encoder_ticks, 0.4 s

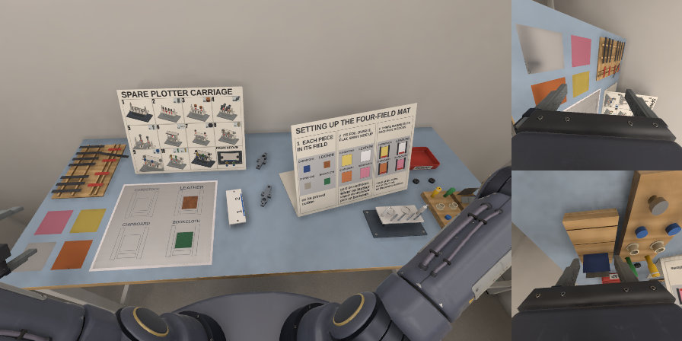R joints 49 49 -40 51 61 66 -93, 406 -744 47, 54 0 -84, 0 100 0, 65. L joints 50 13 -30 108 76 59 -41, 326 572 130, 82 0 -57, 57 0 82, 110. Torso joints 516. Base. Head -3 50. Camera 49 -5 666, 64 -3 -77, -5 -100 0
2608,2604,1588,2629,2744,2798,993,65,2621,2201,1709,3277,2907,2715,1576,110,516,0,0,2048,2013,2616

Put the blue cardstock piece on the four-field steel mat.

2607,2603,1587,2628,2742,2799,995,48,2621,2201,1709,3276,2907,2715,1576,110,516,0,0,2048,2013,2616
